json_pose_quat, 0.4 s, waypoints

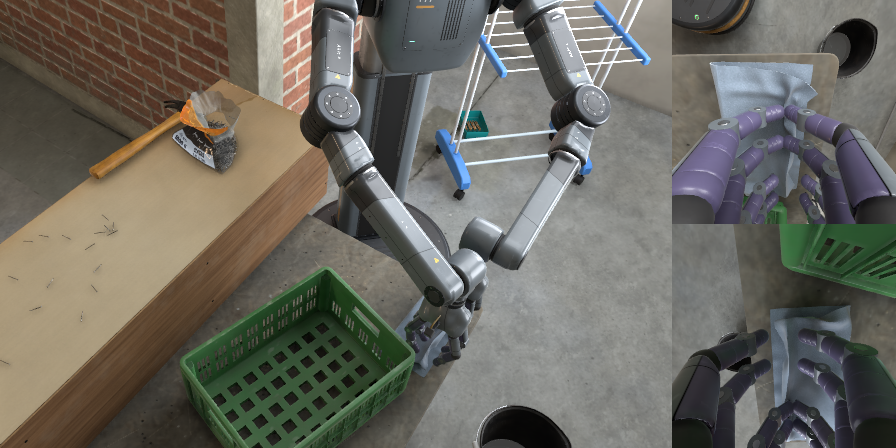R 736 -124 39, 10 -10 -99, -73 -68 0, 36, tips 22 -28 176, 22 27 176, -22 28 176, -22 -28 176. L 644 -43 24, 9 -9 -99, 73 68 0, 0, tips 22 9 174, 22 -9 174, -22 -7 174, -22 7 174. Camera 1405 -593 1354, -62 19 -76, 22 97 7
{"right": {"position": [0.736, -0.124, 0.039], "rotation": [0.027, 0.915, -0.398, 0.064], "gripper": 0.036, "thumb": [0.022, -0.028, 0.176], "index": [0.022, 0.027, 0.176], "middle": [-0.022, 0.028, 0.176], "ring": [-0.022, -0.028, 0.176]}, "left": {"position": [0.644, -0.043, 0.024], "rotation": [0.061, 0.398, 0.915, -0.025], "gripper": 0.000, "thumb": [0.022, 0.009, 0.174], "index": [0.022, -0.009, 0.174], "middle": [-0.022, -0.007, 0.174], "ring": [-0.022, 0.007, 0.174]}}

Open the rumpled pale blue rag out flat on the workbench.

{"right": {"position": [0.734, -0.123, 0.037], "rotation": [0.018, 0.916, -0.398, 0.044], "gripper": 0.029, "thumb": [0.022, -0.025, 0.175], "index": [0.022, 0.025, 0.176], "middle": [-0.022, 0.024, 0.175], "ring": [-0.022, -0.025, 0.175]}, "left": {"position": [0.645, -0.043, 0.024], "thumb": [0.022, 0.000, 0.170], "index": [0.022, 0.006, 0.167], "middle": [-0.022, 0.005, 0.168], "ring": [-0.022, -0.005, 0.168]}}
